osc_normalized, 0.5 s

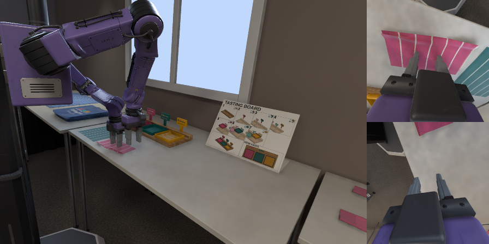R 361 -120 107, 1 0 -100, 96 29 1, 43. L 331 83 19, 0 0 -100, -38 92 0, 44. Base. Camera 87 -959 473, 51 81 -29, 85 -51 8

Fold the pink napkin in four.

[0.000, 0.000, 0.000, 0.000, 0.000, 0.000, 0.09, -0.001, -0.002, -0.043, 0.000, 0.000, 0.000, 0.06, 0.000, 0.000, 0.000]
